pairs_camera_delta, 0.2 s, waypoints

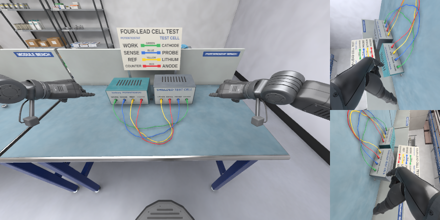R 274 -58 518, 29 8 95, -91 -28 30, 72, tips 15 -12 123, 15 105 124, 7 44 74, -10 41 66, -21 39 60. L -402 -59 517, -31 8 95, -90 29 -31, 71, tips 15 12 123, 15 -104 124, 6 -43 74, -10 -40 66, -21 -39 60. Base. Head 0 40. Camera 523, 0 -73 -68

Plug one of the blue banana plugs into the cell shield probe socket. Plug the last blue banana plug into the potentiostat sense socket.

done
